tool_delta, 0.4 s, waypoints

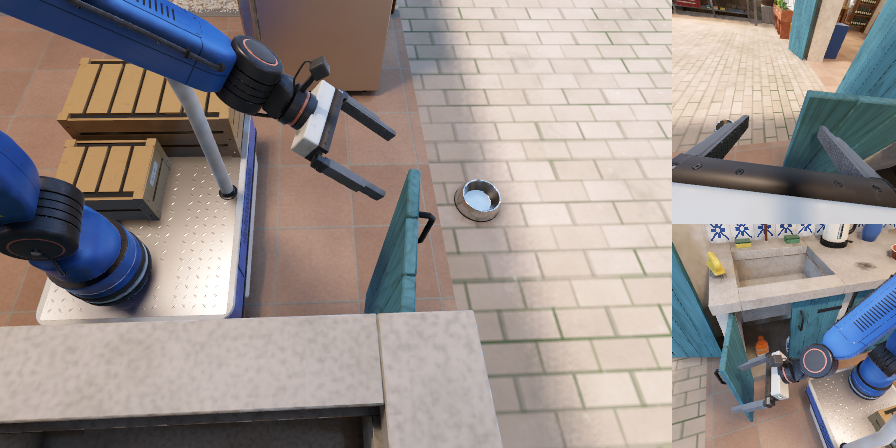R 102 551 417, 83 54 -17, -21 0 -98, 128. Camera 1307, 3 89 46, 100 -3 0

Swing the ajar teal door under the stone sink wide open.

R500500430500500500500
